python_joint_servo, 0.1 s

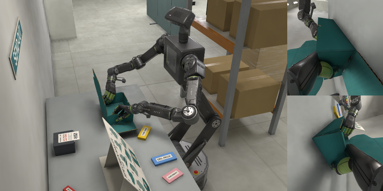R joints 35 33 -41 93 74 -51 -77, 535 -81 30, 56 18 -81, -11 98 14, 9, tips 16 37 123, 21 61 125, 4 61 125, -13 61 121, -27 61 109. L joints 38 53 -61 108 45 -24 -46, 521 149 33, 77 0 -64, -5 100 -6, 0, tips 16 -39 123, 22 -50 125, 4 -50 124, -12 -49 122, -29 -50 110. Torso joints 460. Base. Camera 793 1599 1119, -25 -81 -53, -95 31 -1
right.servo_j([0.612, 0.574, -0.721, 1.631, 1.296, -0.892, -1.348])
right.gripper.move(0.009)
right.move_thumb(0.016, 0.037, 0.123)
right.move_index(0.021, 0.061, 0.125)
right.move_middle(0.004, 0.061, 0.125)
right.move_ring(-0.013, 0.061, 0.121)
right.move_little(-0.027, 0.061, 0.109)
left.servo_j([0.655, 0.921, -1.060, 1.887, 0.778, -0.416, -0.795])
left.gripper.move(0.000)
left.move_thumb(0.016, -0.039, 0.123)
left.move_index(0.022, -0.050, 0.125)
left.move_middle(0.004, -0.050, 0.124)
left.move_ring(-0.012, -0.049, 0.122)
left.move_little(-0.029, -0.050, 0.110)
torso.move(0.460)
base.move(0.000, 0.000, 0.000)

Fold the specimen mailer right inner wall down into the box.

right.servo_j([0.571, 0.577, -0.726, 1.627, 1.282, -0.841, -1.413])
right.gripper.move(0.000)
right.move_thumb(0.016, 0.044, 0.121)
right.move_index(0.021, 0.058, 0.125)
right.move_middle(0.004, 0.059, 0.124)
right.move_ring(-0.012, 0.060, 0.121)
right.move_little(-0.027, 0.060, 0.109)
left.servo_j([0.652, 0.924, -1.076, 1.856, 0.793, -0.383, -0.812])
left.move_thumb(0.018, -0.075, 0.103)
left.move_index(0.019, -0.027, 0.113)
left.move_middle(0.005, -0.041, 0.118)
left.move_ring(-0.011, -0.044, 0.119)
left.move_little(-0.027, -0.047, 0.109)
